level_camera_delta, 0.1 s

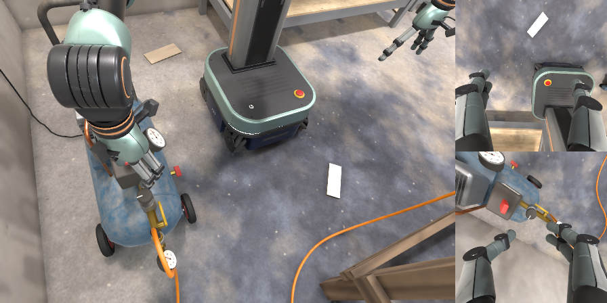R -125 459 219, 0 100 0, 87 0 -50, 49, tips 0 -34 145, 12 33 146, -12 32 147. L 593 453 662, 0 100 0, -91 0 -40, 126, tips 0 75 145, 12 -74 147, -12 -74 147. Camera 1040, 10 86 51, 99 -12 0

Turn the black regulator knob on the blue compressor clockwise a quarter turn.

done
